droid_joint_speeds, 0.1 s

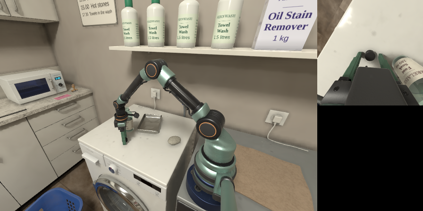R joints 6 49 86 45 -43, 480 -51 15, 1 0 -100, 61 -80 0, 52. Camera 23 379 537, 42 -79 -45, -88 -47 0

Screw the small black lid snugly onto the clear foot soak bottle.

[0.00, 0.00, 0.00, 0.00, 0.00, 0.85]
